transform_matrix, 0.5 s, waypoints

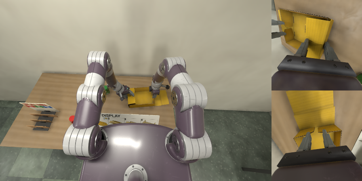R 471 -136 72, 0 -1 -100, -99 -10 0, 40. L 449 65 79, 5 -49 -87, -9 87 -49, 53. Base. Camera 9 3 918, 51 1 -86, 3 -100 0
right matrix: 0.102 -0.995 0.005 0.471 -0.995 -0.102 -0.006 -0.136 0.007 -0.004 -1.000 0.072; gripper: 0.040
left matrix: -0.995 -0.092 0.046 0.449 -0.103 0.866 -0.489 0.065 0.005 -0.491 -0.871 0.079; gripper: 0.053
base: 0.000 0.000 0.000

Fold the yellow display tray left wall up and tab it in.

right matrix: 0.105 -0.995 -0.002 0.469 -0.995 -0.105 -0.004 -0.136 0.004 0.002 -1.000 0.065; gripper: 0.041
left matrix: -0.995 -0.101 0.010 0.447 -0.101 0.974 -0.203 0.056 0.011 -0.203 -0.979 0.069
